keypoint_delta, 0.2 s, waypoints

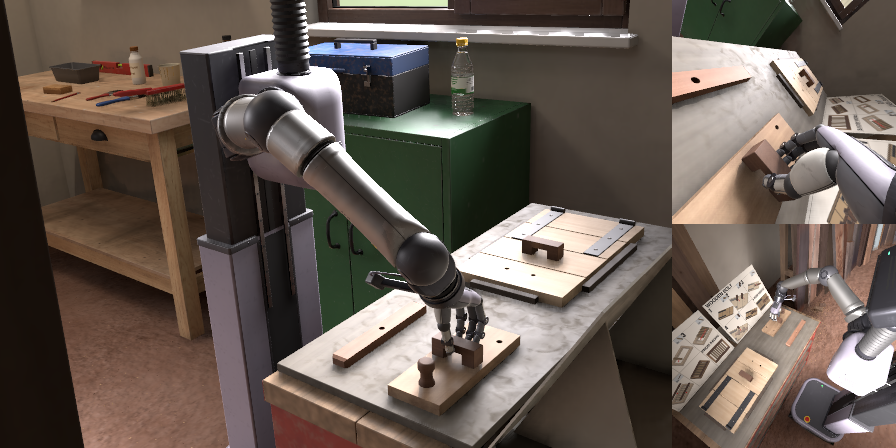R 138 584 992, 0 100 0, 65 0 76, 22, tips 12 23 106, 18 57 106, 3 57 106, -11 56 103. Base. Camera 648, -3 36 93, 100 7 0

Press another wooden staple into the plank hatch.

R502466500510500511490500489t500514496i499498499m500497499r501495499 B500500500
